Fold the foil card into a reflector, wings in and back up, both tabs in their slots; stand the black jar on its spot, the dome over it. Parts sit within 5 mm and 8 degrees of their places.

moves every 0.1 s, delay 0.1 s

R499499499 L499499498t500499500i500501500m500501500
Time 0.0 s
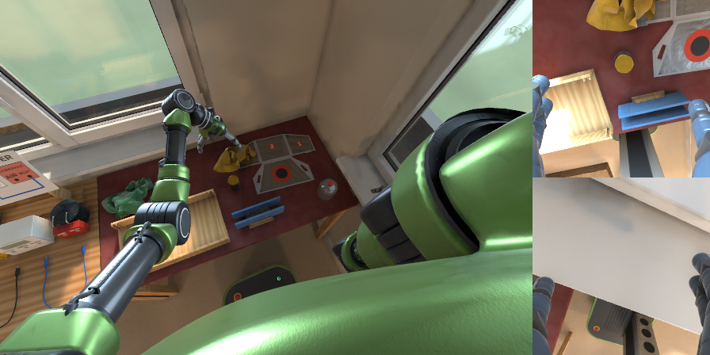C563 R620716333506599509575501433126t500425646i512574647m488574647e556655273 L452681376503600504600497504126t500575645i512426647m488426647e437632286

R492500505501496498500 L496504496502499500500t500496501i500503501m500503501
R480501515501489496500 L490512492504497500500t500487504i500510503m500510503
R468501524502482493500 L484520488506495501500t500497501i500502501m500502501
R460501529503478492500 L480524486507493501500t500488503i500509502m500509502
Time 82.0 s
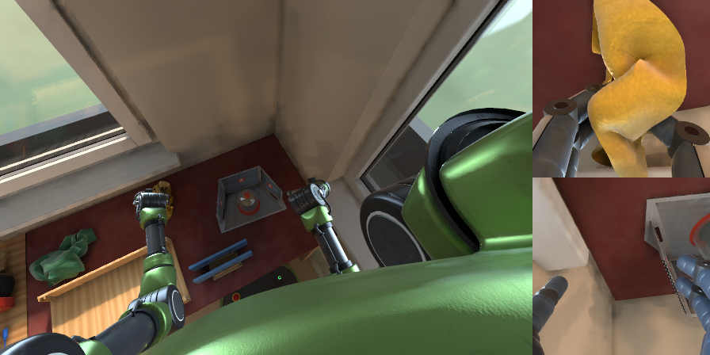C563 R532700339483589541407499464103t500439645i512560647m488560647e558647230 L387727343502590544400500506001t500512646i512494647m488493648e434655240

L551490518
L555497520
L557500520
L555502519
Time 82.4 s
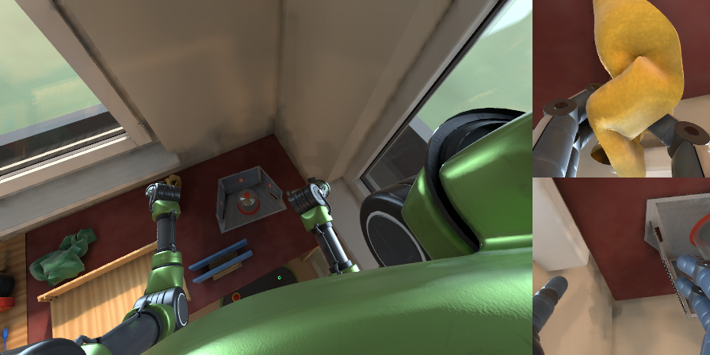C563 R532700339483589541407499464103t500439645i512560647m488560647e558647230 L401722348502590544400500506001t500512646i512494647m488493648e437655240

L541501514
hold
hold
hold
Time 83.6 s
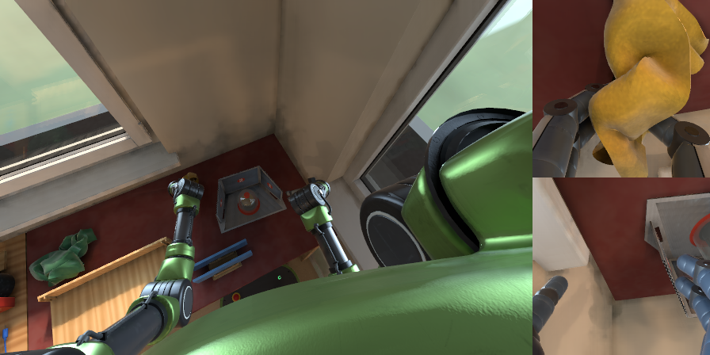C563 R532700339483589541407499464103t500439645i512560647m488560647e558647230 L415729354503590544400500506001t500512646i512494647m488493648e439654246

Lt500511499i500482500m500483499
Lt500534500i500463500m500464499
Lt500539501i500463501m500465500
L501500499i500471499m500472499
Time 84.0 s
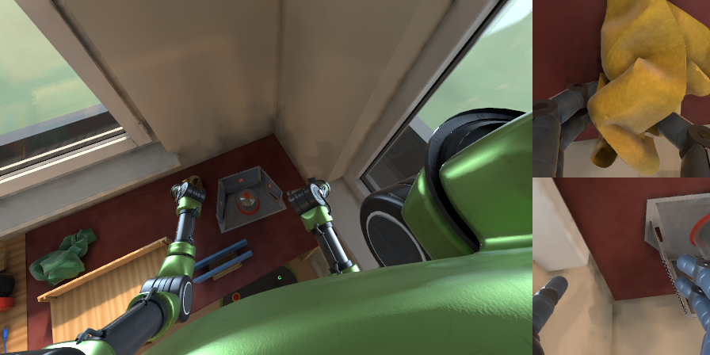C563 R532700339483589541407499464103t500439645i512560647m488560647e558647230 L415735354503590544400500506043t500531646i512472648m488471648e439653248

Lt500511499i500486499
Li500494499m500494499
hold
hold
hold
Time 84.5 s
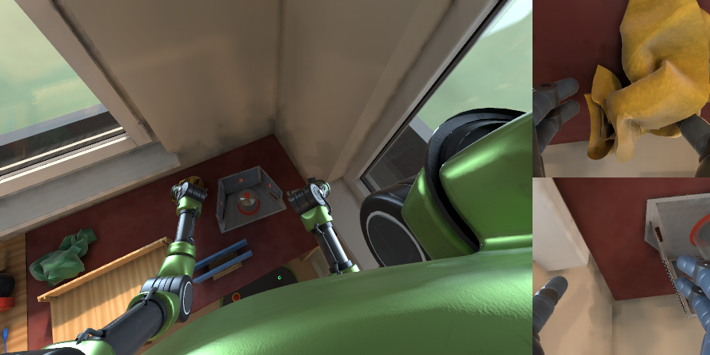C563 R532700339483589541407499464103t500439645i512560647m488560647e558647230 L416735354503590544400500506080t500549646i512452647m488452647e439653248

L500496498
L499482491
L498466483
L497453475
L495448469
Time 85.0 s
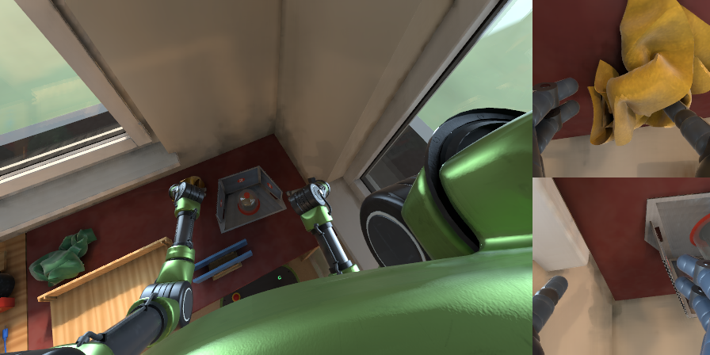C563 R532700339483589541407499464103t500439645i512560647m488560647e558647230 L415729351502590544400500506080t500549646i512452647m488452647e439654244

L490451463
L485457457
L479464453
L475469450
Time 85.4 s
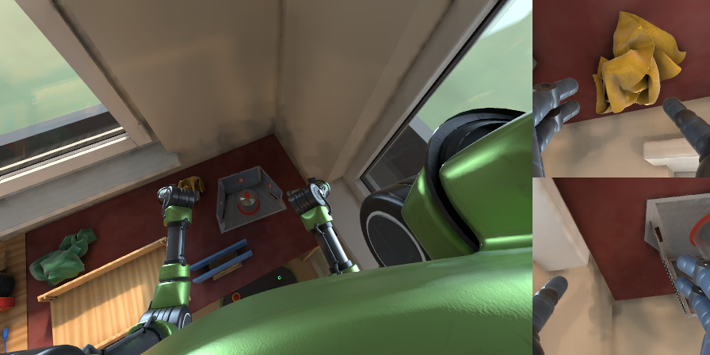C563 R532700339483589541407499464103t500439645i512560647m488560647e558647230 L412715340503590544400500506080t500549646i512452647m488452647e440656231

L473472448
L472473447
L472474447
L473475450
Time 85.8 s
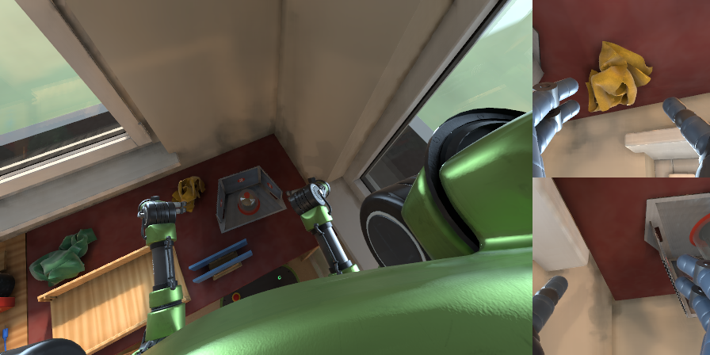C563 R532700339483589541407499464103t500439645i512560647m488560647e558647230 L404706325503590544400500506080t500549646i512452647m488452647e443656217

L481482464
L489489479
hold
hold
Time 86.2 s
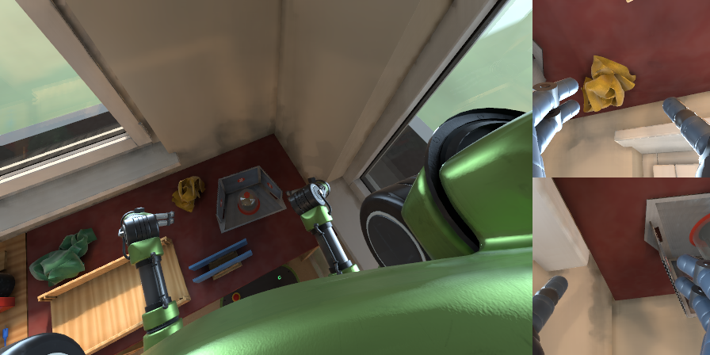C563 R532700340483589541407499464103t500439645i512560647m488560647e558648230 L398701314503590544400500506080t500549646i512452647m488452647e447655209

hold
L500500499
hold
hold
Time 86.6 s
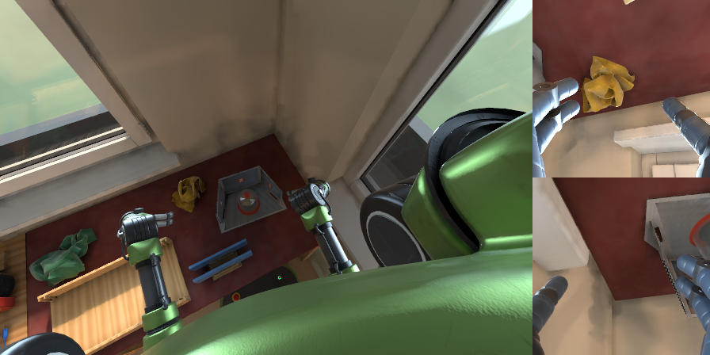C563 R532700339483589541407499464103t500439645i512560647m488560647e558647230 L398701314503590544400500506080t500549646i512452647m488452647e447655208

hold
hold
hold
hold
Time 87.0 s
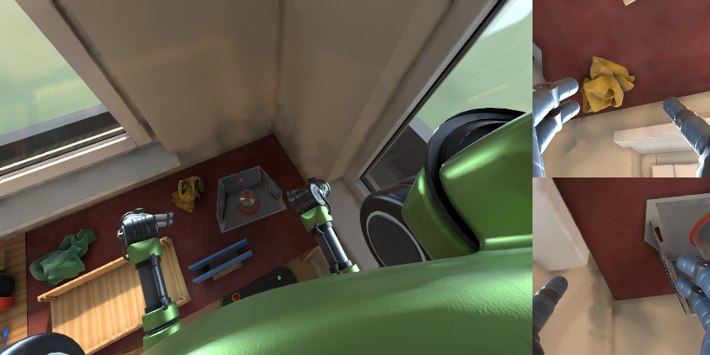C563 R532700339483589541407499464103t500439645i512560647m488560647e558647230 L398701314503590544400500506080t500549646i512452647m488452647e447655208

hold
hold
hold
hold
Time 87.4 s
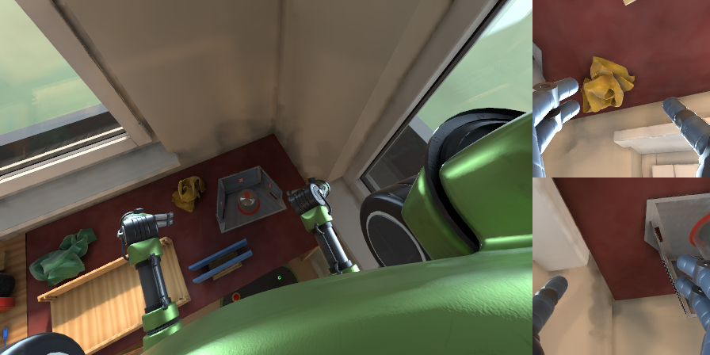C563 R532700339483589541407499464103t500439645i512560647m488560647e558647230 L398701314503590544400500506080t500549646i512452647m488452647e447655208

done
